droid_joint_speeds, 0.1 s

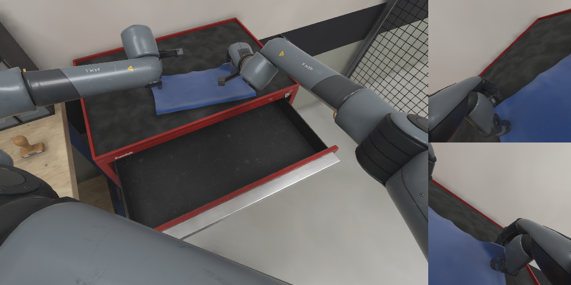R joints 72 9 -66 43 -152 22 -133, 727 179 996, 41 23 -88, 76 44 47, 25, tips 17 26 124, 25 68 125, 6 67 125, -14 68 121. L joints 31 75 -49 107 35 -67 85, 595 395 987, 0 0 -100, -81 -58 0, 44, tips 17 -16 124, 26 -77 125, 6 -77 125, -15 -77 121. Torso joints 759. Camera 115 23 1500, 50 18 -84, 34 -94 0

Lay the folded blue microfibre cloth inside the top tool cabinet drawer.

[0.09, -0.31, -0.01, -0.61, 0.14, -0.35, -0.14, 0.74, 0.000, 0.000, 0.000, 0.000, 0.000, 0.000, 0.000, 0.000, 0.000, 0.000, 0.000, 0.000, 0.11, -0.10, -0.08, -0.26, 0.02, 0.11, -0.10, 0.54, 0.000, 0.000, 0.000, 0.000, 0.000, 0.000, 0.000, 0.000, 0.000, 0.000, 0.000, 0.000, 0.022]
